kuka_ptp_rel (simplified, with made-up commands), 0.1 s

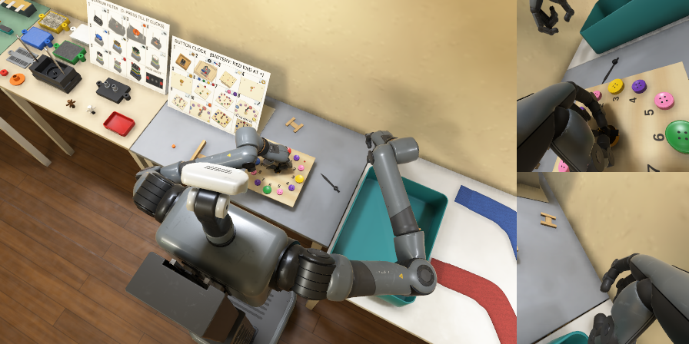R joints 32 61 -30 108 66 -63 7, 612 -234 145, 0 0 -100, 83 56 0, 18, tips 17 22 108, 26 70 109, 6 44 75, -13 40 66. L joints 13 38 -38 128 39 -71 2, 451 53 55, 0 0 -100, -57 82 0, 3, tips 18 -31 108, 25 -57 109, 6 -45 63, -14 -42 56. Torso joints 608. Base. Camera -119 -221 1283, 38 24 -89, 48 -88 -4

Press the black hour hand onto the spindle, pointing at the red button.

R: PTP_REL {A1 0.05, A2 -0.05, A3 -0.04, A4 -0.10, A5 0.01, A6 0.00, A7 -0.04}
R: GRIP(18.7)
L: PTP_REL {A1 -0.05, A2 -0.05, A3 -0.10, A4 -0.24, A5 -0.07, A6 0.21, A7 -0.12}
L: GRIP(0.0)
